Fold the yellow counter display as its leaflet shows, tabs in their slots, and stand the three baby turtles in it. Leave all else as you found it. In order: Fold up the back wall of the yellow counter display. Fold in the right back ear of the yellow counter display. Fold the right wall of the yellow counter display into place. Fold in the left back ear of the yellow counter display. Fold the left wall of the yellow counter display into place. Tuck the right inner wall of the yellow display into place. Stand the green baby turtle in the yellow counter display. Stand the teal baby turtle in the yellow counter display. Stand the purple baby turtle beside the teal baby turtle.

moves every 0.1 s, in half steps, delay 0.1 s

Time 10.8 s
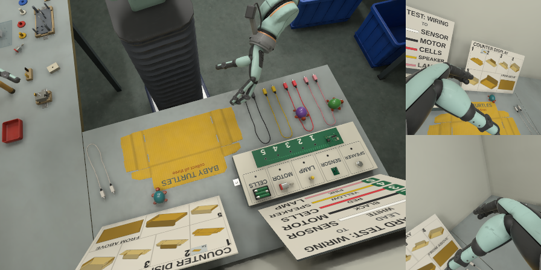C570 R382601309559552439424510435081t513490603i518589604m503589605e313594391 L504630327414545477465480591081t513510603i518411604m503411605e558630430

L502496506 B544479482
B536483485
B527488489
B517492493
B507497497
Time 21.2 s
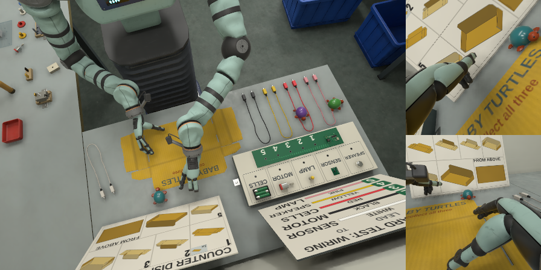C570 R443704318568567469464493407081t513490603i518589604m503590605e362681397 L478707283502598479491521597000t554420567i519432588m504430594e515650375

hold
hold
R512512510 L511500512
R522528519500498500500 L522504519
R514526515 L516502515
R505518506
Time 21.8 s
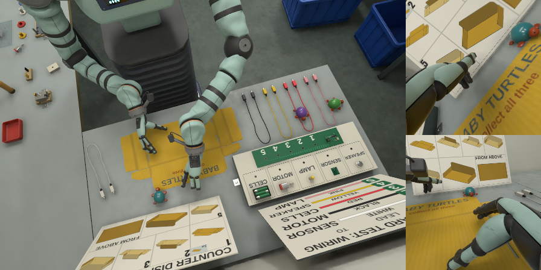C570 R446707320568567470465493407081t513490603i518589604m503590605e364682398 L481708285502598479491521597000t554420567i519432588m504430594e518651377

R499516502
R498516501500500500500
R500516500
Rt495500500m497499501 L502500499
Rm496499501
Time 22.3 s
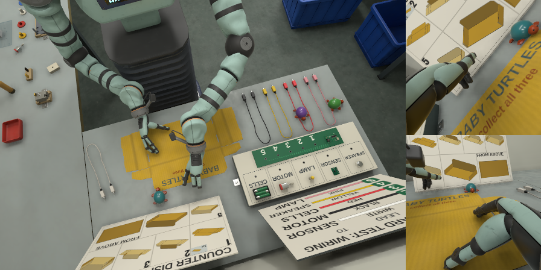C570 R446710320568566469465492407081t518489603i518589604m508590605e364682399 L481707286502598479491521597000t554420567i519432588m504430594e518651377

Rt492500500m495499501
Rt491500500m494499501
Rt490501499
Rt490501499m493498501
Rt489501499m493498501 L501498498
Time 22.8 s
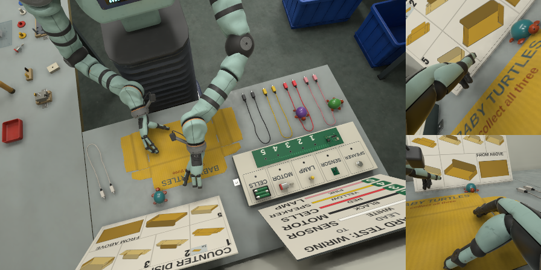C570 R446710320568566469465492407081t517489603i518589604m508591605e364682399 L481708286502598479491521597000t554420567i519432588m504430594e518651377

Rt488501500m492498502
Rt488502500m492497502 L501498498
Rt488502500m491497502
Rt487502499m491497501
R500512500m491496501 L500498500
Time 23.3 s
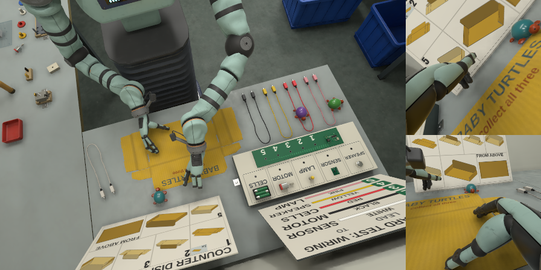C570 R446710320568566468465492407081t515489603i518589604m506591605e364682399 L481708285502598479491521597000t554420567i519432588m504430594e518651377

R499510502t487501499m490496501 L499498502
R496510507 L498498508
R494510515t487501498m491495500 L496498513e509500505
R491510522m491494500e488500511 L494498519e510502507
R488510528m492492500 L491496522e511508512
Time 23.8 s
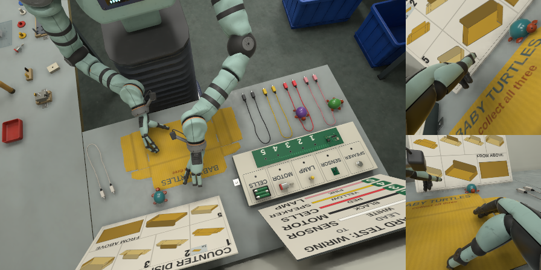C570 R446709322568566469465492407081t513492604i518589604m503593605e364682400 L481708287502598479491521597000t554420567i519432588m504430594e519651378

R488512528t487498497m493491501 L491496522e509508513
R491512524t486498497 L494496521e507506510
R494512521t486497497m494490502 L495498515
Rt486497496m495489502 L497500510
R498514508t485497496m495488502
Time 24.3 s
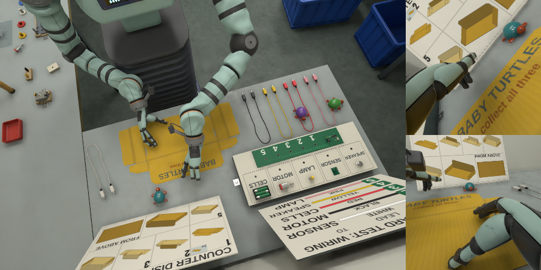C570 R444709327568566469465492407081t512492604i518589604m502593604e361682404 L480708292502598479491521597000t554420567i519432588m504430594e522653381

Rt486496496
Rt487496496m496487502
Rt488495496m496486502
Rt489495496
Rt490495496m496485502
Rt492495496
Rt494495497m496484502 L499496502
Rt497495497 L499496504
Rt496496498m496483502
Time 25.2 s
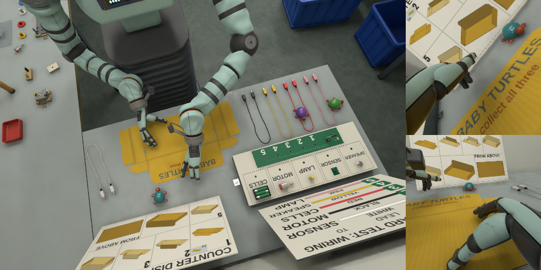C570 R444709327568566468465491407081t514489602i518589604m503592605e361682405 L479708293502598479491521597000t554420567i519432588m504430594e522653381

R500510506
Rt495499499 L500498500
Rt496501499m495483501
R501510504t498501500 L499500502
R501514504t496503500 L497510503
